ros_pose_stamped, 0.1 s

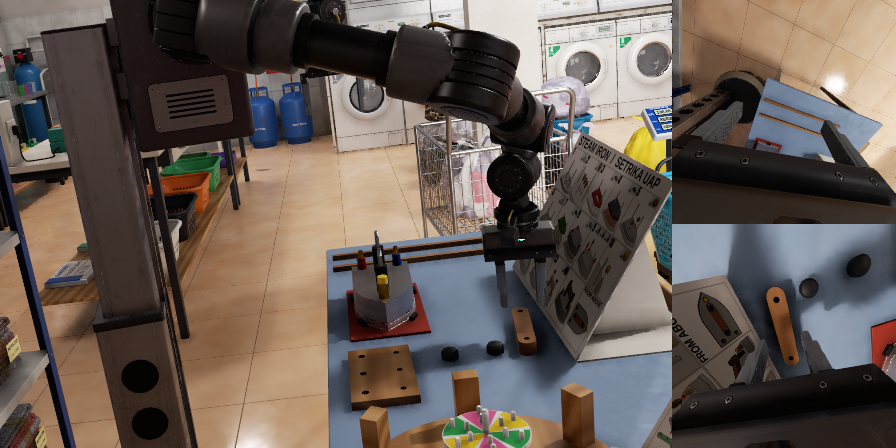R 514 -247 71, 0 -1 -100, -95 31 0, 46. L 360 400 328, 0 0 -100, 100 -2 0, 110. Base. Camera 51 -1379 582, 15 95 -28, 97 -19 -12
right_pose: {position: {x: 0.5139, y: -0.2466, z: 0.0705}, orientation: {x: 0.588, y: -0.809, z: 0.003, w: 0.001}}
right_gripper: {position: 0.0464}
left_pose: {position: {x: 0.3600, y: 0.4005, z: 0.3282}, orientation: {x: -0.715, y: -0.699, z: 0.000, w: 0.002}}
left_gripper: {position: 0.1100}
base: {forward: 0.0000, left: 0.0000, turn_left: 0.000}

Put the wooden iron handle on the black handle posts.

right_pose: {position: {x: 0.5147, y: -0.2453, z: 0.0544}, orientation: {x: 0.588, y: -0.809, z: 0.003, w: 0.001}}
left_pose: {position: {x: 0.3600, y: 0.4007, z: 0.3281}, orientation: {x: -0.715, y: -0.699, z: 0.000, w: 0.002}}
base: {forward: 0.0001, left: 0.0000, turn_left: 0.000}
